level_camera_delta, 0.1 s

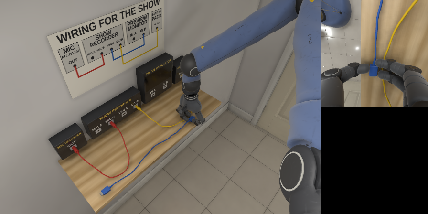R 150 843 719, 9 99 8, -73 1 69, 16, tips 0 -23 159, 15 11 160, -15 19 160. Base. Camera 850, 0 72 69, 100 0 0

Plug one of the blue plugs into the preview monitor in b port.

R501493499500500500484t500510496i500494497m500494498 B500500500
